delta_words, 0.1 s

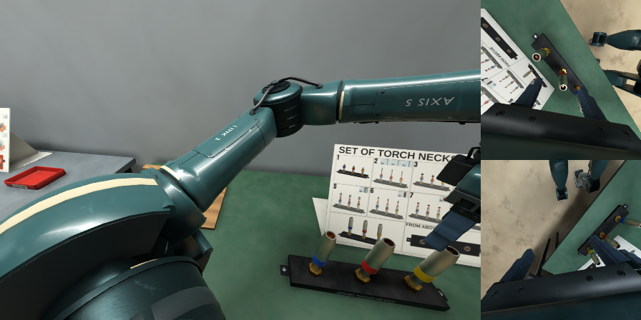R 326 146 -57, 0 100 0, -64 0 76, 110. L 329 233 165, 1 100 2, -87 2 -50, 70. Base. Head 50 32. Camera 487, 0 53 85, 100 0 0

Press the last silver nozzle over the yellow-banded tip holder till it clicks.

R right 0 L left 13 up 3 near 2 tipaway 0 B500500500
